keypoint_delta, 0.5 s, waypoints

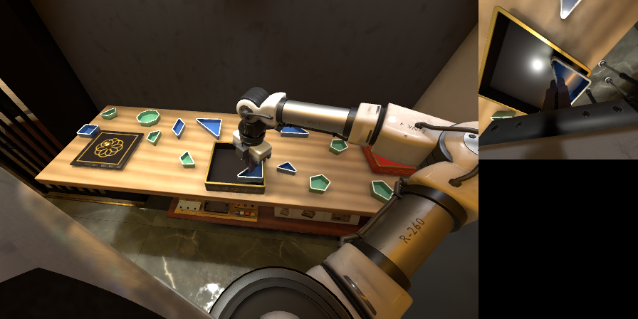R 34 478 397, 0 100 0, 66 0 -75, 2. Base. Head 28 48. Camera 555, 0 74 67, 100 0 0

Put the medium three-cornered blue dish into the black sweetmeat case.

R502504500503500496496500503
